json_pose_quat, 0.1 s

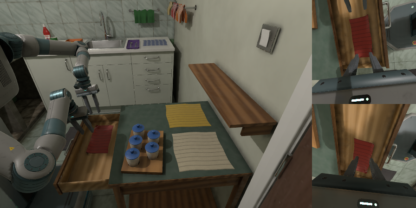R 429 22 807, 16 22 -96, -99 -1 -17, 44. L 430 207 807, 16 -21 -96, -99 0 -17, 41. Base. Camera 764 -714 1437, 5 84 -54, 100 -8 -2
{"right": {"position": [0.429, 0.022, 0.807], "rotation": [0.135, -0.710, 0.691, 0.017], "gripper": 0.044}, "left": {"position": [0.430, 0.207, 0.807], "rotation": [0.016, 0.694, -0.707, 0.135], "gripper": 0.041}, "base": [0.000, 0.000, 0.000]}

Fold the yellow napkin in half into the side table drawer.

{"right": {"position": [0.449, 0.032, 0.823], "rotation": [0.159, -0.702, 0.692, 0.057]}, "left": {"position": [0.455, 0.218, 0.822], "rotation": [0.043, 0.698, -0.700, 0.145], "gripper": 0.043}}
